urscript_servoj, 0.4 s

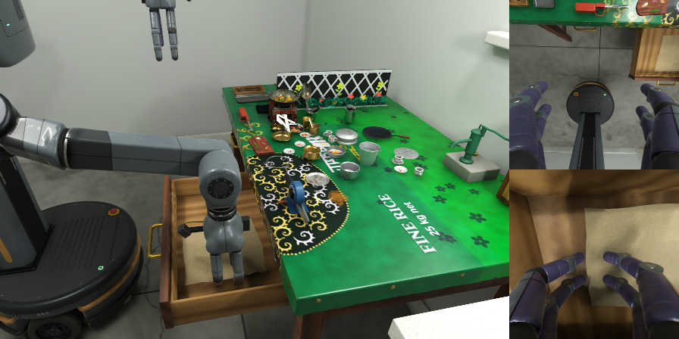R joints 29 46 -28 62 53 -80 -93, 625 -592 639, 0 0 -100, 1 100 0, 30, tips 22 -24 176, 22 25 176, -22 24 176, -22 -24 176. L joints 93 27 -83 93 -87 98 -24, 533 -33 1020, 0 0 -100, 0 -100 0, 151, tips 22 88 176, 22 -88 176, -22 -88 176, -22 88 176. Torso joints 597. Camera 585 -1127 1268, 17 82 -54, 98 -20 0
servoj([0.4998, 0.8064, -0.4883, 1.0817, 0.9238, -1.3948, -1.6161]) # right
rq_move(205) # right
set_thumb([0.022, -0.024, 0.176]) # right
set_index([0.022, 0.025, 0.176]) # right
set_middle([-0.022, 0.024, 0.176]) # right
set_ring([-0.022, -0.024, 0.176]) # right
servoj([1.6211, 0.4701, -1.4572, 1.6211, -1.5183, 1.7051, -0.4139]) # left
rq_move(0) # left
set_thumb([0.022, 0.088, 0.176]) # left
set_index([0.022, -0.088, 0.176]) # left
set_middle([-0.022, -0.088, 0.176]) # left
set_ring([-0.022, 0.088, 0.176]) # left
set_torso([0.597])

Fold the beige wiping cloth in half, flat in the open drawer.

servoj([0.4979, 0.8051, -0.4905, 1.0802, 0.9198, -1.3890, -1.6138]) # right
rq_move(224) # right
set_thumb([0.022, -0.018, 0.176]) # right
set_index([0.022, 0.020, 0.176]) # right
set_middle([-0.022, 0.020, 0.176]) # right
set_ring([-0.022, -0.018, 0.176]) # right
servoj([1.6211, 0.4684, -1.4574, 1.6190, -1.5183, 1.7054, -0.4143]) # left
